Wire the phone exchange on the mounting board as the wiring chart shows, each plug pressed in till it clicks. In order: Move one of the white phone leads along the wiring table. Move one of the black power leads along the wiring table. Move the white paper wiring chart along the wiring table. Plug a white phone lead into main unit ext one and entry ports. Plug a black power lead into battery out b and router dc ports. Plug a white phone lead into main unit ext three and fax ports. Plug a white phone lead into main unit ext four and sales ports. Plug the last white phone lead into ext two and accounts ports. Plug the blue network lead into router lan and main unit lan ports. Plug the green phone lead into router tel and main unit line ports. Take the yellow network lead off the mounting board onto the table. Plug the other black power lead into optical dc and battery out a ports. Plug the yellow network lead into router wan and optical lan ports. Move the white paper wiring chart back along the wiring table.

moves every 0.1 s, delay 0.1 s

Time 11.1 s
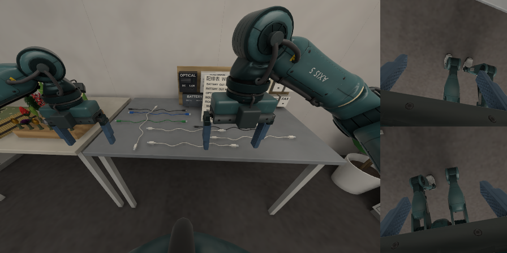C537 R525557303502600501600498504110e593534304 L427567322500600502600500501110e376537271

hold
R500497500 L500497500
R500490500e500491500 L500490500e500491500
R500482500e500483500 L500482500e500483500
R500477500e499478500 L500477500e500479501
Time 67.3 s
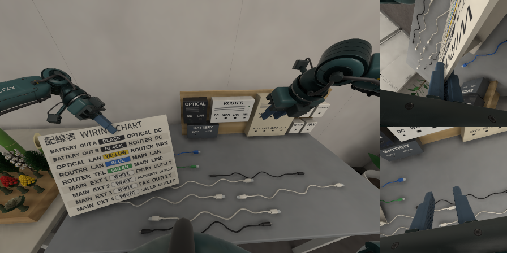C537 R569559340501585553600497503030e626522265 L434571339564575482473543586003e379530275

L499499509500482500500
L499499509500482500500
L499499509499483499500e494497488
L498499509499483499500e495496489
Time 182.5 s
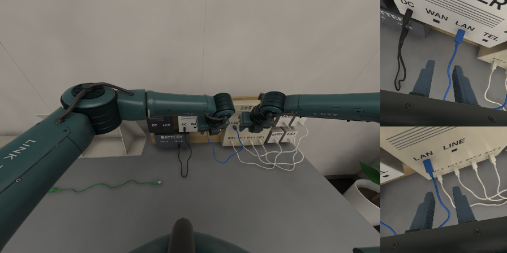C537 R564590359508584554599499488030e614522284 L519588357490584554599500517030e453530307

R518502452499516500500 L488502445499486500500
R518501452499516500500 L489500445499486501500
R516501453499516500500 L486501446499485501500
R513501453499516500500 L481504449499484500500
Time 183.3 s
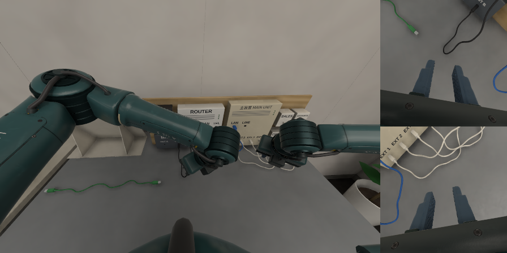C537 R571592322532584544582499443030e624526271 L498591320469584545582501557030e445524307

R460519493499516500500 L445515495500486500500
R456519495499516500500 L445515495500486500500
R456518496500515501500e444503546 L446514496499486501500
R456517496500515501500e444506538 L446514497499486501500
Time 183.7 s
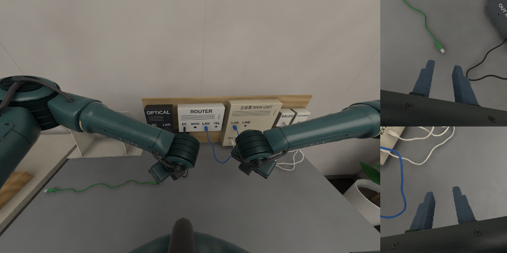C537 R553600319541584534566498425030e605524293 L474598318460584537569500573030e426527306

R457517496500514500500e446512531 L447514497500486500500
R456518496500514500500e447516525 L448514495500485500500
R455517496500513501500 L449514495500485500500
R455515495500513501500 L450515496500485500500
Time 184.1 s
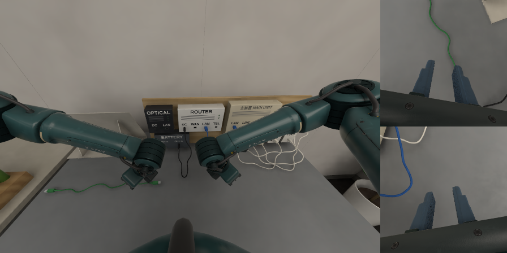C537 R534608318548584524548498412030e581529308 L450604316453584527551501586030e407529299

R455515495500513501500 L450516496499484501500
R456516496500512501500 L450517496499484501500
R456517496500512500500 L449518496500483500500
R455516495500512500500 L450518495500483500500
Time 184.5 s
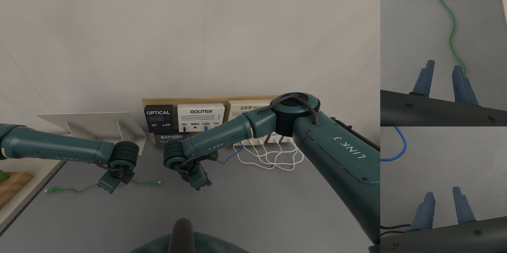C537 R514615316551585515530499405030e560538313 L428611315448584514529502596030e391534289

R456515495500512501500e455512495 L452518495500483500500
R459514496500511501500 L454517495500484500500
R465512497500509501500 L460514496500486501500
R471510498500507501500 L468511497500489501500
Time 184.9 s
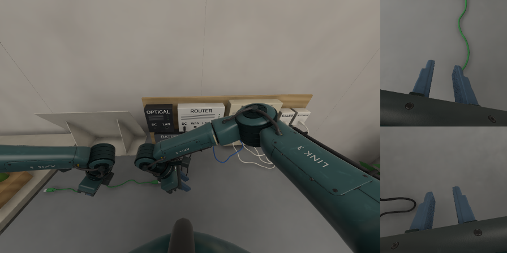C537 R495620314553585505512498401030e540544311 L407618313446584501504502600030e380537277

R481506499500504500500 L479507498500493500500
R492502499501502500500 L490503500
hold
L501499500
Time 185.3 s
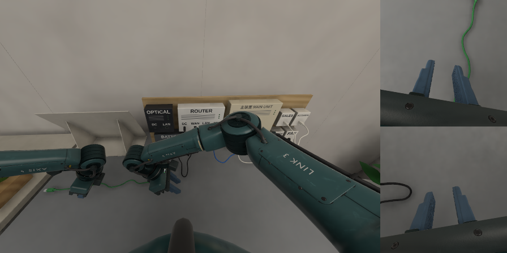C537 R488623314553585502506499400030e531548308 L399621312446584496496502600030e376539272

hold
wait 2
R500500501
hold
hold
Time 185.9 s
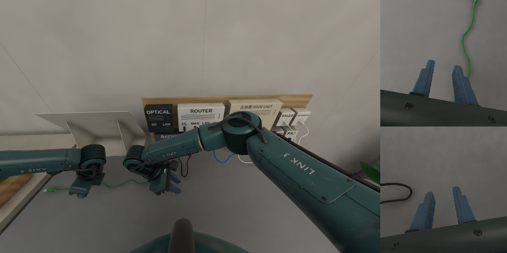C537 R489623314553585502506499400030e531548308 L399621312446584496496502600030e376539272

hold
B500502500
B500506500
L500501500500499500500 B500512500
B500519500
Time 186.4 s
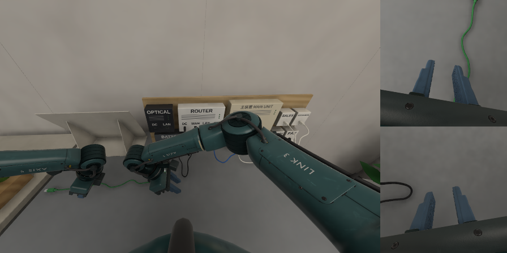C537 R488623314553585502507499400030e531548308 L399620312446584496496502600030e376539272

B500524500
L499500500 B500528500
B500532500
B500534500
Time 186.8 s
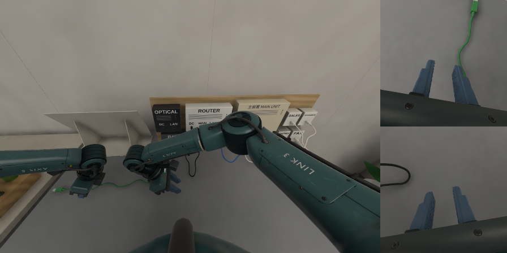C537 R488623314553585502507499400030e531548308 L399621312446584496495502600030e376539272

B500534500
B501533500
B501532500
B500529500
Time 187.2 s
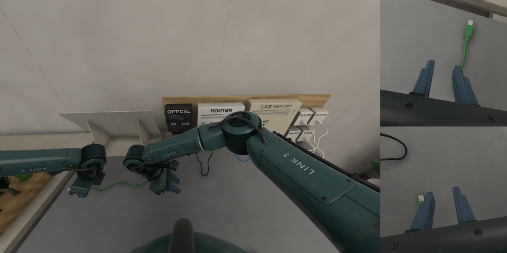C537 R488623314553585502506499400030e531548308 L399621312446584496495502600030e376539272

B500525500
R500500500 B500520500
B500514500
B500507500
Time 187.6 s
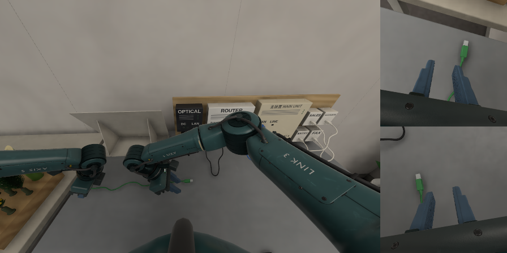C537 R489623314553585502506499400030e531548308 L399621312446584496495502600030e377539272

hold
hold
hold
hold
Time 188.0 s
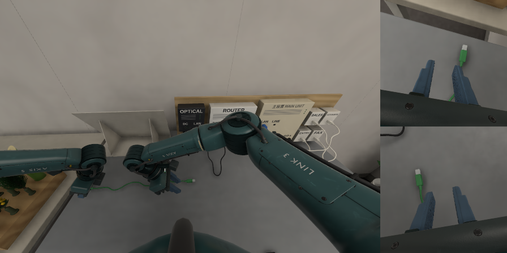C537 R488623314553585502506499400030e531548308 L399621312446584496495502600030e376539272

R503504511 L496505509
R507509523500501500500 L492510517
R510515530500502500500 L488516521
R512518531 L486520519
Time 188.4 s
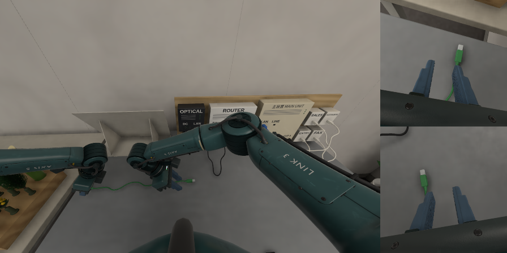C537 R490625319553585502506499400030e532549309 L397623316446584496495502600030e377540274

R514521522500501500500 L485521512
R515523511 L486521505501501500500
R513520504 L490518501
R510514501 L493513500
